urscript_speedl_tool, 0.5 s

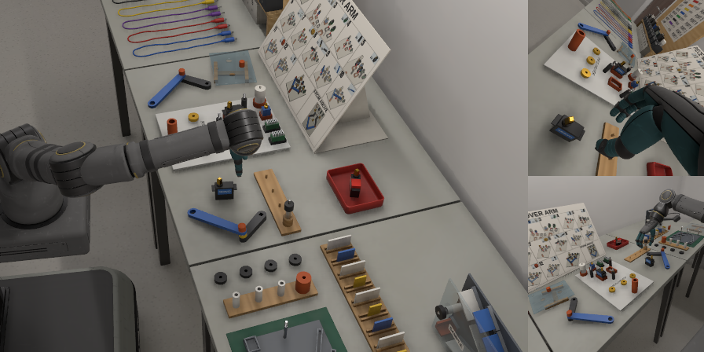R -12 1037 1074, 1 100 0, 5 0 100, 38, tips 12 14 104, 17 64 105, 3 64 105. Camera 1134, 3 71 71, 100 -4 0

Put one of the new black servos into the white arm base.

speedl(in_tool([0.036, -0.003, 0.025, 0.00, 0.00, -0.35]), a=5)
rq_move(135)
set_thumb([0.000, 0.000, 0.000])
set_index([0.000, 0.000, 0.000])
set_middle([0.000, 0.000, 0.000])
